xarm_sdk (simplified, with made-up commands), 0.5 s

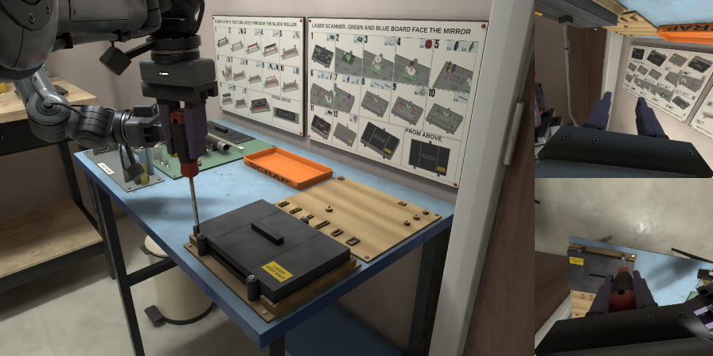R 214 -101 191, -1 0 -100, -35 94 0, 31. L 317 54 162, 70 -71 0, 71 70 0, 44. Base. Camera -34 -605 385, 56 72 -41, 78 -63 -3
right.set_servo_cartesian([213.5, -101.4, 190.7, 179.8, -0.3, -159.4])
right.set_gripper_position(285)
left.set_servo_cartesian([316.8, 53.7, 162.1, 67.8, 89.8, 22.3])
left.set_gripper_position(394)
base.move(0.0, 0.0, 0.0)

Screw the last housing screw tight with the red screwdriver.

right.set_servo_cartesian([218.0, -105.6, 190.7, 179.6, 0.1, -94.5])
right.set_gripper_position(1)
left.set_servo_cartesian([316.9, 53.6, 162.0, 60.4, 89.8, 15.0])
base.move(0.1, 0.0, 0.0)
